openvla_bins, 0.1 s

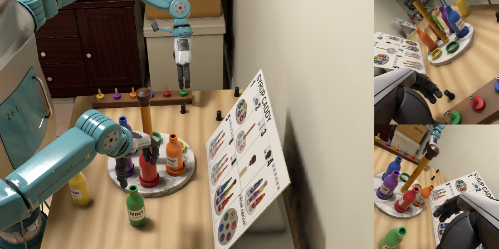R -113 104 1151, 3 78 63, 57 -53 62, 78, tips 15 1 125, 24 93 126, 7 94 126. L -15 -146 1648, 3 77 64, -15 -63 76, 47, tips 15 -16 124, 24 -78 126, 6 -78 125. Base. Camera 1026, -4 -77 -64

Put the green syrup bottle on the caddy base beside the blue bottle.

125 130 136 128 133 132 165 128 130 128 128 123 128 128 124 128 128 128 128 128 128 128 126 128 128 128 128 128 128 128 128 128 128 128 128
